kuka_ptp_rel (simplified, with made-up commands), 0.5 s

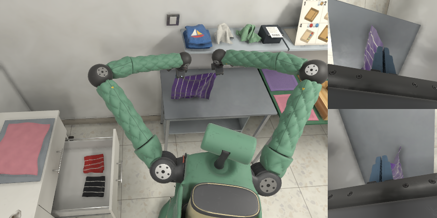R joints 140 18 -131 103 -69 65 148, 786 -36 1007, 34 -16 -93, -93 -19 -31, 2. L joints 136 44 -125 115 99 -76 -16, 732 231 991, 28 14 -95, 93 19 31, 2. Torso joints 456. Base. Camera -419 222 2120, 61 5 -79, 12 -99 3

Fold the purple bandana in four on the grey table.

R: PTP_REL {A1 -0.64, A2 0.69, A3 0.04, A4 3.23, A5 1.98, A6 1.35, A7 0.31}
R: GRIP(3.4)
L: PTP_REL {A1 -1.24, A2 1.24, A3 0.41, A4 3.16, A5 2.21, A6 -0.95, A7 1.36}
L: GRIP(0.0)
